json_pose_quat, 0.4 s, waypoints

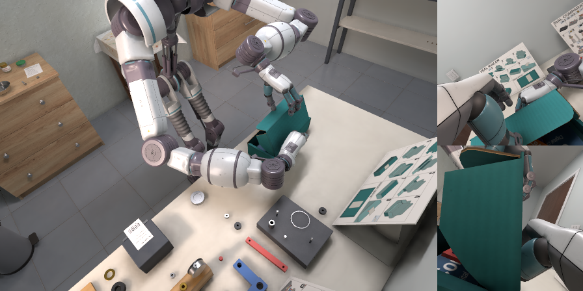R 688 -25 52, -7 68 -73, 10 74 67, 0, tips 17 56 150, 28 62 154, 6 64 154. L 600 -19 196, 28 -1 -96, -96 2 -28, 62, tips 22 -17 153, 30 -99 154, 5 -100 155. Base. Camera 946 -709 907, -47 44 -77, 76 64 -10
{"right": {"position": [0.688, -0.025, 0.052], "rotation": [0.052, -0.033, -0.931, -0.361], "gripper": 0.000, "thumb": [0.017, 0.056, 0.150], "index": [0.028, 0.062, 0.154], "middle": [0.006, 0.064, 0.154]}, "left": {"position": [0.600, -0.019, 0.196], "rotation": [0.095, -0.693, 0.707, -0.102], "gripper": 0.062, "thumb": [0.022, -0.017, 0.153], "index": [0.030, -0.099, 0.154], "middle": [0.005, -0.100, 0.155]}, "base": [0.000, 0.000, 0.000]}

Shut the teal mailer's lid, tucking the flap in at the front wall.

{"right": {"position": [0.686, -0.032, 0.050], "rotation": [0.044, -0.035, -0.930, -0.363], "thumb": [0.024, 0.076, 0.142], "index": [0.028, 0.046, 0.147], "middle": [0.007, 0.055, 0.149]}, "left": {"position": [0.581, -0.019, 0.166], "rotation": [0.125, -0.688, 0.703, -0.130], "gripper": 0.063, "thumb": [0.022, -0.016, 0.153], "index": [0.030, -0.099, 0.155]}}
